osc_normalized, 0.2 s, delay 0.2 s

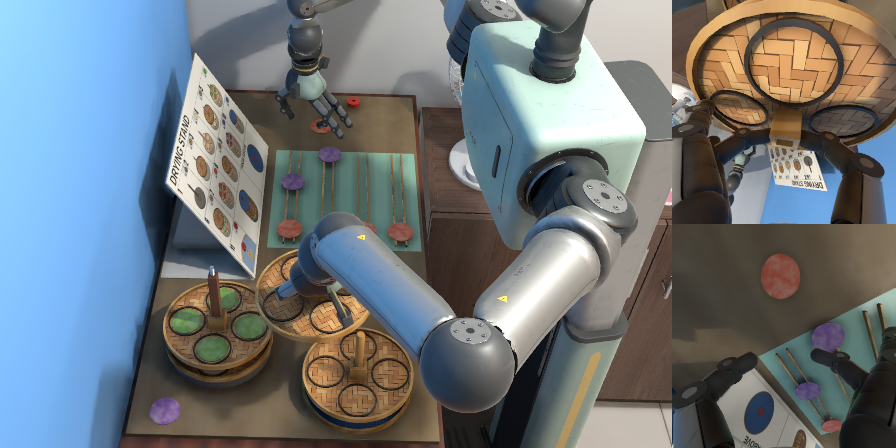R 340 -589 86, 0 0 -100, -81 58 0, 57, tips 0 -38 135, 23 102 129, 0 37 137, -23 102 129. L 415 59 257, -2 -52 -85, 96 23 -16, 25, tips 0 23 129, 23 -83 143, 0 -19 130, -23 -84 142. Camera 559 983 1332, -13 -70 -71, -99 16 2

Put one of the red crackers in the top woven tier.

[-0.095, -0.127, -0.100, -0.005, 0.011, 0.090, 0.10, 0.000, 0.000, 0.000, 0.000, 0.000, 0.000, 0.000, 0.000, 0.000, 0.000, 0.000, 0.000, 0.248, -0.144, 0.042, 0.003, 0.000, 0.387, 0.83, 0.000, 0.000, 0.000, 0.000, 0.000, 0.000, 0.000, 0.000, 0.000, 0.000, 0.000, 0.000]
